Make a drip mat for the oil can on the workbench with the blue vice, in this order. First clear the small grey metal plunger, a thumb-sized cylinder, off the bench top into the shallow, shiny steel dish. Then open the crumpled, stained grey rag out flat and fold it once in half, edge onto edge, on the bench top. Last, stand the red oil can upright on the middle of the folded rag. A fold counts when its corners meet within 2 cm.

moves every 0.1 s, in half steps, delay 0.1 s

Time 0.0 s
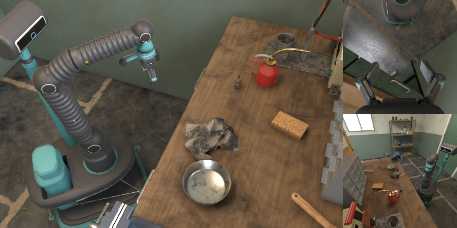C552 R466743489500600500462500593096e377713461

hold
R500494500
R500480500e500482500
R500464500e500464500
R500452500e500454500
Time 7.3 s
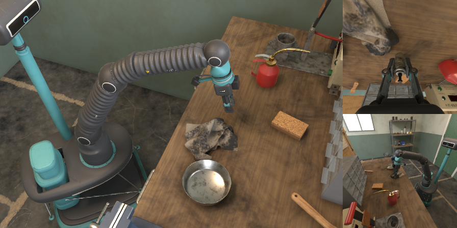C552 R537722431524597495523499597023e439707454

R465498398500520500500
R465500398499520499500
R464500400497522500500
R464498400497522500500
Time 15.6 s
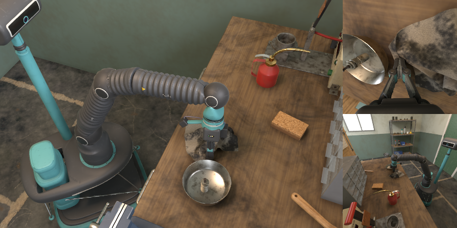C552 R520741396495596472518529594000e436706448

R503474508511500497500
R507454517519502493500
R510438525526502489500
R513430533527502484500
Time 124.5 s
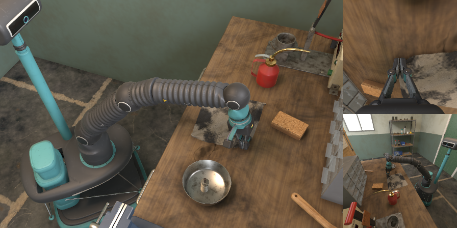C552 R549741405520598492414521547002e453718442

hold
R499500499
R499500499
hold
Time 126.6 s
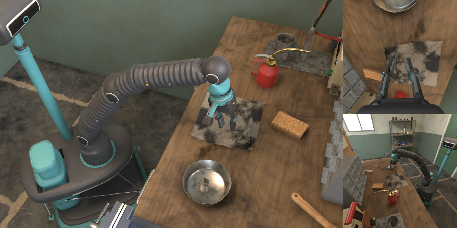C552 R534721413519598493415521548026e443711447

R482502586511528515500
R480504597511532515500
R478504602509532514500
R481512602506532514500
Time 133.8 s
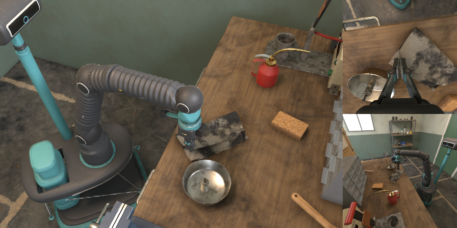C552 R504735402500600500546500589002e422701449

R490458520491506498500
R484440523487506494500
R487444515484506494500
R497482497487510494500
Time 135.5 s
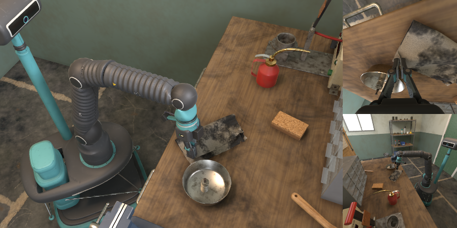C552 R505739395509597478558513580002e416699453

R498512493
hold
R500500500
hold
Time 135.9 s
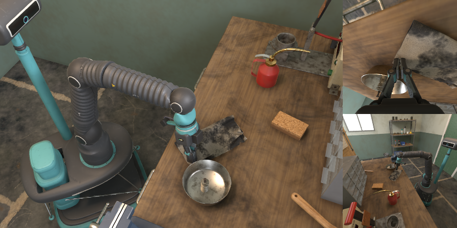C552 R505741393511596475559514580002e415698454

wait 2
R501498501500500500518
hold
R502494504
R500492506
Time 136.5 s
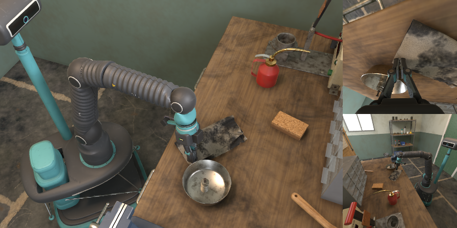C552 R505741393511596475559514580005e415698453

R500488506
R502484504
R502470507504502501500
R505458512510504504506
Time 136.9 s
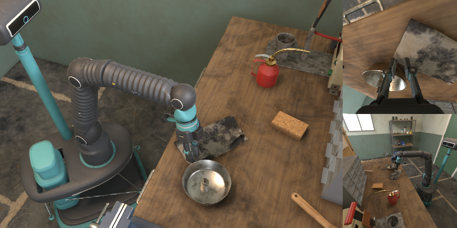C552 R505738395510596475559514580020e415698454

R520448523517516502500
R539448535523532499500
R562458545524552494500
R578472551522570490500
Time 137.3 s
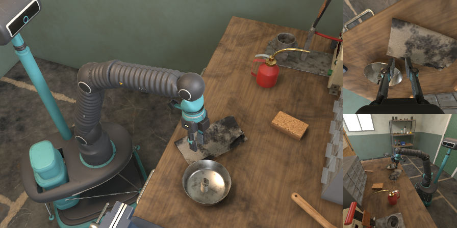C552 R511727400508599486571504570026e423701450

R588486555519580488500
R589494553518584483500
R589504551516584479500
R585508546514584475500
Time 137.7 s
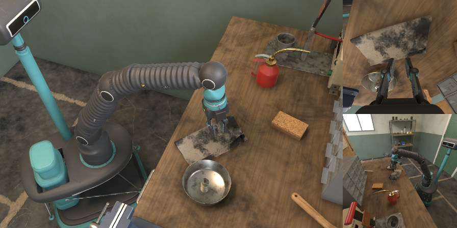C552 R529724411512599494597489520026e440709446

R577510543513578474500
R568512535511570475500
R552510526510552480500
R535506518508534485500
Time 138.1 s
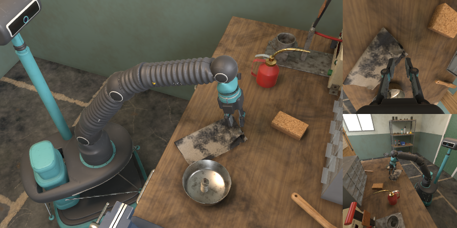C552 R544726419525597492591474467026e446712449

R516502509505518491500
hold
hold
hold
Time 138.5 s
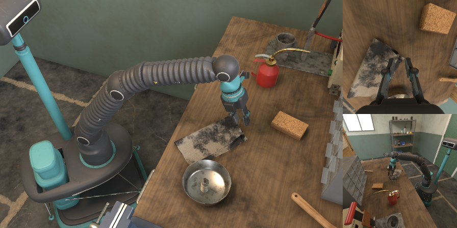C552 R547727421529595492585471456026e446712450

R498504496504512501500
R498512490507528504500
R498520485513544506500
R496526483517554508500
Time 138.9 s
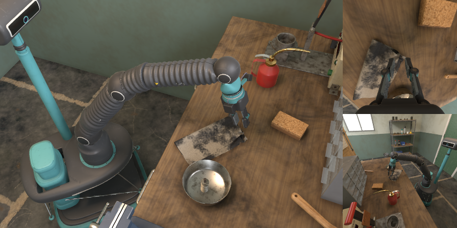C552 R547728419526596492579474444026e447712449

R496532480518558510500
R496534483513554512500
R497538489511542512500
R495534493508528512500
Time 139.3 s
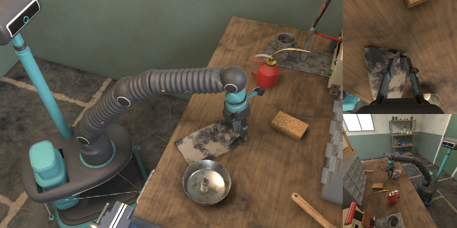C552 R546735416516599495552487416026e452716446

R497532495506516511500
R499526499505508510491
R497514503
R496506507500500503483
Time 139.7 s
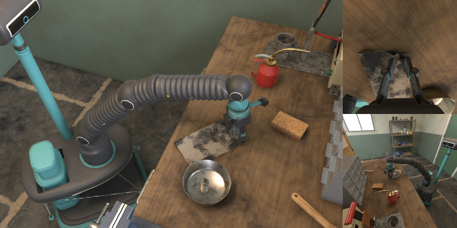C552 R545741415509600497543494410026e455719445

R495498509
R496500510500500500490
R495500509500500500490
R495498509500500500495
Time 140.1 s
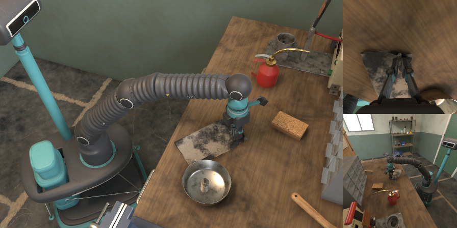C552 R545742417508600497543494410008e454718446

R497498506
hold
hold
R499498501
R495484503500500497500
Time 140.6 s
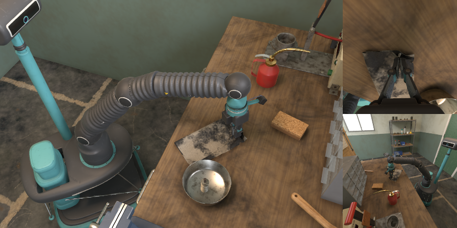C552 R544741418508600497543494410003e453717447

R489468506498500496500
R482452511498500493500
R478446515498500493500
R474440517497500492500
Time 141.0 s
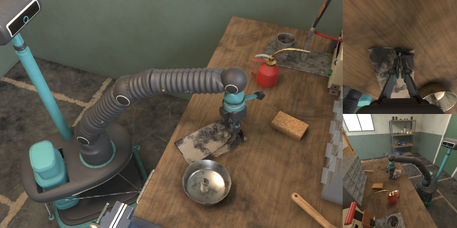C552 R542736419511599497543492410003e451715448

R474448517498500493500
R477458514500500494500
R484472509
R493486505
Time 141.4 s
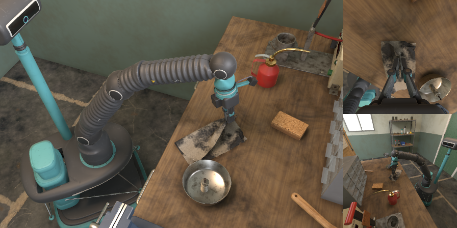C552 R537725422516599495543489410003e445711450

R499496501
hold
hold
hold
R500500500499500499500
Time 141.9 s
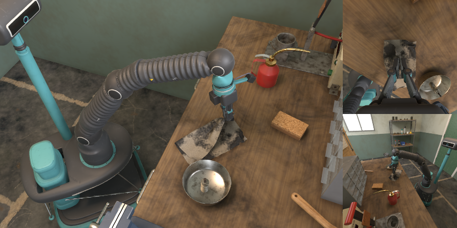C552 R536723423516599495543489410003e445711450

R504504496
R515514484498500496500
R525526469498500496500
R531536463498500496500
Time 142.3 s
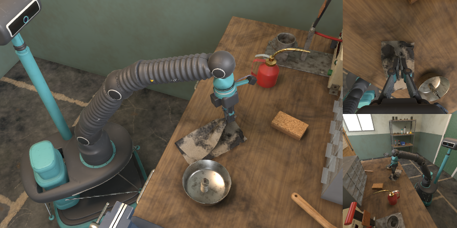C552 R538725421518598495542487410003e445711450

R533544463
R531546469499500501500
R527546473
R519538479500500503500
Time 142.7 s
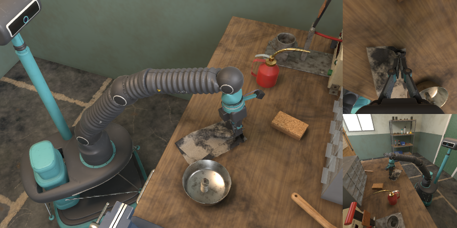C552 R544734414518598494542487410003e449714446

R513528485500500503500
R508516494
hold
hold
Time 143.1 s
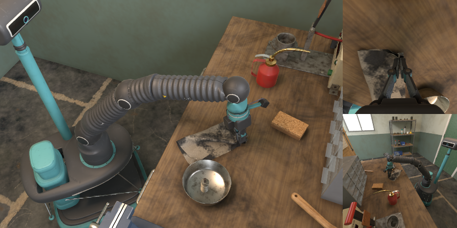C552 R547739411516598494543488410003e453717444

hold
R499506499502500504500
R498512496503500508521
R501512496
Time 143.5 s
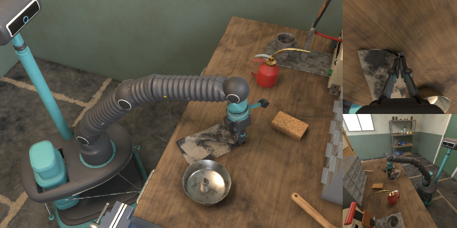C552 R547740411515599495543489410003e453717444

hold
R501498501
R503500503
R503500503
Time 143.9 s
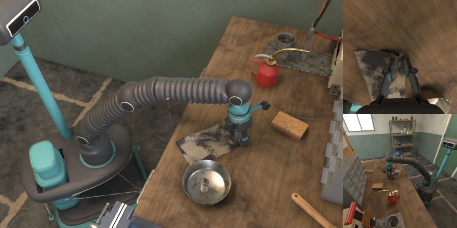C552 R547741411513599496543490410024e455719443

R501496501
R501478501498500493500
R499458499494498486505
R484442494489482482500
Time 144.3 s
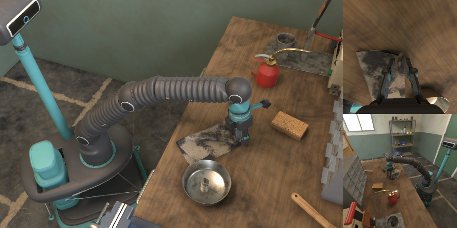C552 R548738411516599495543488410024e455719443

R468444488487464488500
R444460479486440501500
R426484471487420515500
R415498469488408522500
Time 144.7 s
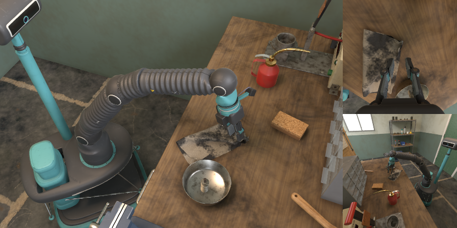C552 R539729408522597492569479430029e445712445

R413500468490406523500
R412500469493404523500
R413502471494406522500
R421502472498414520500
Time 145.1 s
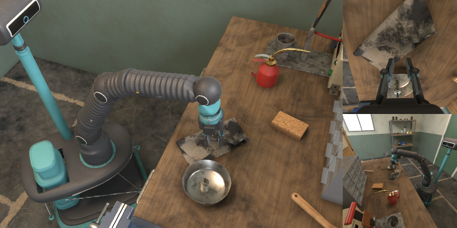C552 R521729401511599497599489492029e436707444

R431500475501424517500
R449502481502444513500
R467500489500464508500
R486500495500482506500
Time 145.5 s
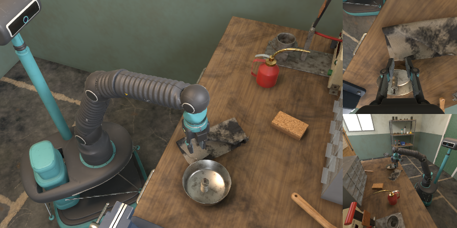C552 R508729397502600500592498539029e430705443

R494500497
hold
hold
hold
R498520496
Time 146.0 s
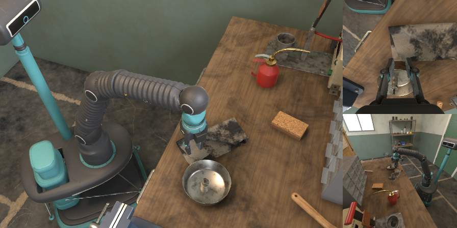C552 R507729396500600500590500544029e430705443

R497538492
R495544490
R498540493
R498536496
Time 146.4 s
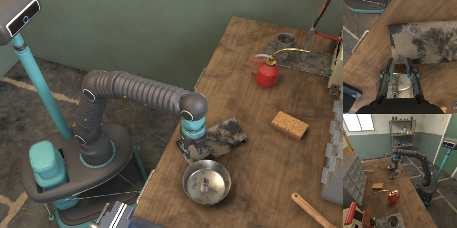C552 R506735395500600501590500544029e428704444

R500530500499500499490
R503516503
R507506504500500500481
R510500504
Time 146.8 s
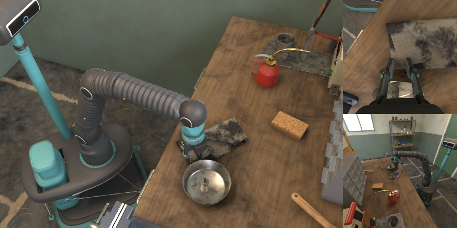C552 R506741394500600500590500544029e426703445

R512500505500500500490
R510498507500500500493
R509498505500500500495
R506498503500500500495
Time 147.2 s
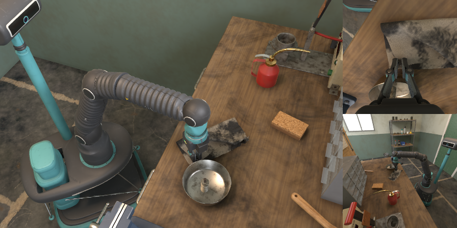C552 R508742395500600500590500544009e428704444

R501500501500500500495
R500500500500500500492
R500498500500500500495
R497484500500504500500
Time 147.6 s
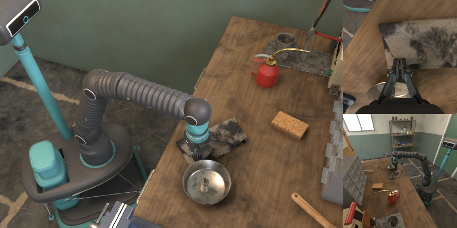C552 R509741396500600500590500544002e428704444

R492470500499508499500
R486468495491512495500
R482476487484514491500
R482496484478514488500
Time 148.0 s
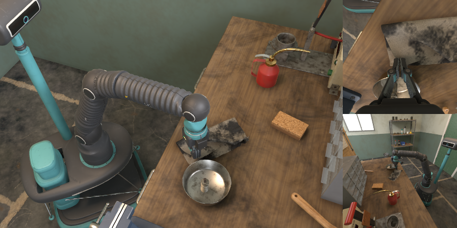C552 R508737395501600498592500539002e427703445

R485514484477512487500
R487522488481510488500
R491522492484506491500
R496514496
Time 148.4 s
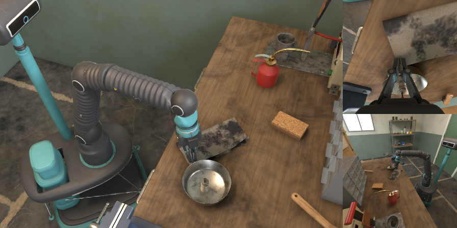C552 R504738392509598483595497531002e418700451

R500504500
hold
hold
hold
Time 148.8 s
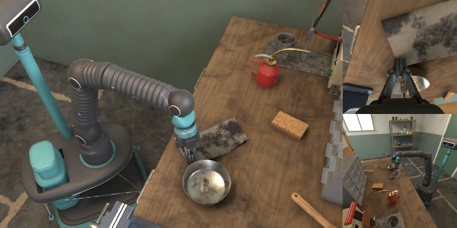C552 R504740392510597479595496530002e415699452

R499504499
R496506499500502500522
hold
hold
R499500501
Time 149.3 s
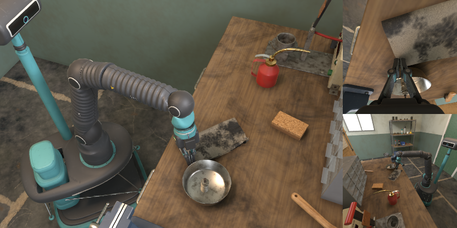C552 R503741392510597478596496529004e415699452

R497500503
R499500504
R499496504
R497480506
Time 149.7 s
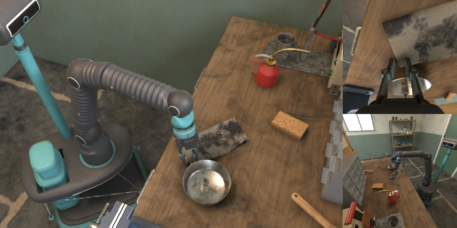C552 R503741392510597478596496529025e415699453

R496462510500500500536
R499448516500498500500
R507442519
R526442528503496503500
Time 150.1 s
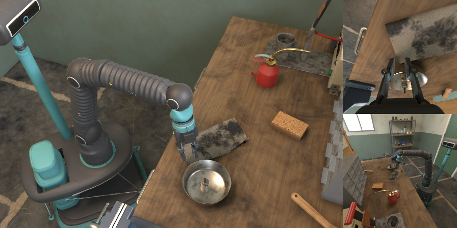C552 R503734394511597478595496530025e415698453

R544446537504492504500
R556454542506490505500
R555460541506492505500
R544472532506494505500
